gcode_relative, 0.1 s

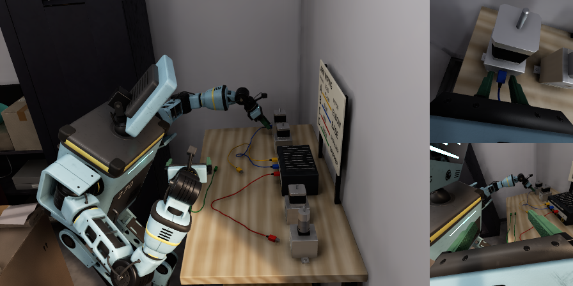R 415 -67 312, -41 89 -19, 91 41 -5, 110. L 431 734 61, 55 22 -80, 36 -93 0, 34. Base. Camera 950 -966 938, -39 79 -48, 91 40 -8

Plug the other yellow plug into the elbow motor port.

T2 G91 G1 X-2.1 Y-0.6 Z2.4 A0.0 B0.0 C-0.5 S33.8
